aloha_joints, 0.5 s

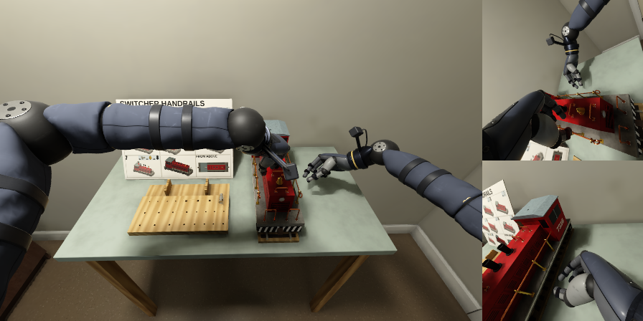R joints 62 51 -67 68 -62 56 -165, 615 -240 888, -30 75 -59, 95 14 -29, 4, tips 15 32 125, 16 60 125, 6 43 74, -10 40 66, -21 39 59. L joints 100 15 -96 102 62 -61 42, 531 -84 1005, 22 10 -97, -63 77 -7, 9, tips 15 -30 125, 15 -64 126, 7 -44 74, -10 -40 66, -22 -39 59. Torso joints 657. Base. Camera 135 -2 1377, 76 -2 -65, -2 -100 0
[1.752, 0.266, -1.671, 1.774, 1.081, -1.063, 0.739, 0.09, 0.015, -0.030, 0.125, 0.015, -0.064, 0.126, 0.007, -0.044, 0.074, -0.010, -0.040, 0.066, -0.022, -0.039, 0.059, 1.078, 0.891, -1.167, 1.194, -1.083, 0.980, -2.880, 0.05, 0.015, 0.032, 0.125, 0.016, 0.060, 0.125, 0.006, 0.043, 0.074, -0.010, 0.040, 0.066, -0.021, 0.039, 0.059, 0.657, 0.000, 0.000, 0.000]

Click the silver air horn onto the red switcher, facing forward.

[1.754, 0.465, -1.743, 1.922, 0.971, -0.883, 0.497, 0.09, 0.015, -0.030, 0.125, 0.015, -0.064, 0.126, 0.007, -0.044, 0.074, -0.010, -0.040, 0.065, -0.021, -0.039, 0.059, 1.085, 0.894, -1.168, 1.201, -1.085, 0.983, -2.871, 0.05, 0.015, 0.032, 0.124, 0.015, 0.060, 0.125, 0.006, 0.044, 0.074, -0.010, 0.040, 0.067, -0.021, 0.039, 0.059, 0.653, 0.000, 0.000, 0.000]
